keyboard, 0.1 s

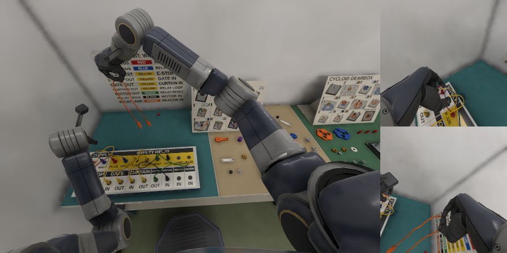R -272 289 444, -17 97 18, -92 -22 33, 0, tips 18 39 107, 19 52 108, 7 45 63, -10 43 56, -22 42 51. L -411 482 300, 4 91 42, 100 0 -8, 14, tips 15 -26 124, 15 -68 125, 6 -43 74, -10 -40 66, -21 -39 60. Base. Head -11 52. Camera 705, 0 78 62, 100 0 0

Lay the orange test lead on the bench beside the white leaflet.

R> a15 f6 w7
